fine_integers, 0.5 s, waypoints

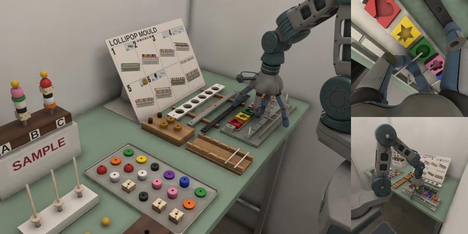R 474 -184 888, 2 0 -100, 0 -100 0, 0, tips 0 -9 157, 98 0 156, 0 9 158, -98 0 155. Base. Camera 143 758 1434, 51 -68 -52, -79 -62 4
47442,-18397,88766,31382,12,388,0,0,-891,15727,9817,0,15556,0,926,15783,-9778,0,15530,0,0,0

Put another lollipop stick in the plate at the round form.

47429,-18410,88154,31381,10,393,0,0,-333,15393,9782,0,15572,0,-157,15220,-9815,0,15525,0,0,-2
